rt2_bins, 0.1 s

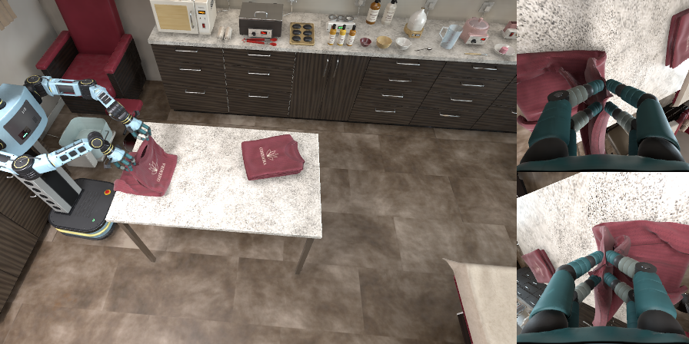R 689 -89 224, 47 1 -88, -88 -1 -47, 0, tips 18 -5 132, 19 10 131, -19 7 131, -19 -9 132. L 699 118 227, 47 2 -88, 88 1 47, 0, tips 19 11 129, 19 -6 127, -19 -9 128, -19 9 129. Base. Camera 1480 -893 1540, -8 55 -83, 99 16 1

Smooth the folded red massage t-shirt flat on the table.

0 128 128 128 128 128 128 255 128 128 128 128 128 128 128 128 128 128 128 128 128 128 128 128 128 128 255 128 128 128 128 128 128 128 128 128 128 128 128 128 128 128
